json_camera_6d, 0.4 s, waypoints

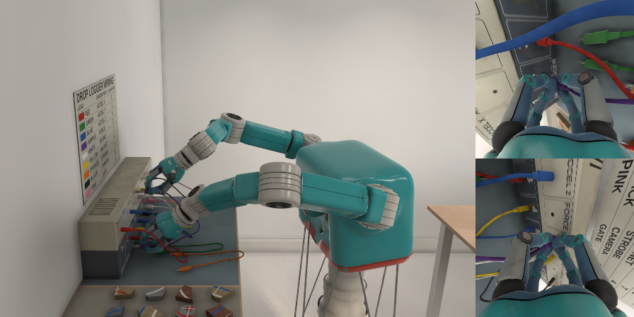R -271 91 1353, -78 61 17, -46 -73 51, 5, tips 0 -14 121, 4 0 117, 0 5 118, -14 0 122. L -262 240 1250, -78 59 22, 48 33 81, 6, tips 0 15 121, 6 0 116, 0 -4 115, -14 0 120. Base. Camera 650, 2 -96 -29
{"right": {"position": [-0.271, 0.091, 1.353], "rotation": [-0.435, -0.317, -0.843, -0.458, -0.728, 0.510], "gripper": 0.005, "thumb": [0.000, -0.014, 0.121], "index": [0.004, 0.000, 0.117], "middle": [0.000, 0.005, 0.118], "ring": [-0.014, 0.000, 0.122]}, "left": {"position": [-0.262, 0.240, 1.250], "rotation": [-0.408, -0.735, 0.542, 0.479, 0.333, 0.812], "gripper": 0.006, "thumb": [0.000, 0.015, 0.121], "index": [0.006, 0.000, 0.116], "middle": [0.000, -0.004, 0.115], "ring": [-0.014, 0.000, 0.120]}, "base": [0.000, 0.000, 0.000]}

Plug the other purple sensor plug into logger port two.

{"right": {"position": [-0.275, 0.091, 1.354], "rotation": [-0.429, -0.319, -0.845, -0.460, -0.728, 0.509], "gripper": 0.000, "thumb": [0.000, 0.015, 0.097], "index": [-0.026, 0.000, 0.085], "middle": [0.000, -0.027, 0.084], "ring": [0.027, 0.000, 0.081]}, "left": {"position": [-0.274, 0.241, 1.250], "rotation": [-0.408, -0.735, 0.542, 0.479, 0.333, 0.812], "gripper": 0.000, "thumb": [0.001, -0.006, 0.107], "index": [-0.011, 0.000, 0.103], "middle": [0.000, 0.012, 0.104], "ring": [0.012, 0.004, 0.101]}, "base": [0.000, 0.000, 0.000]}
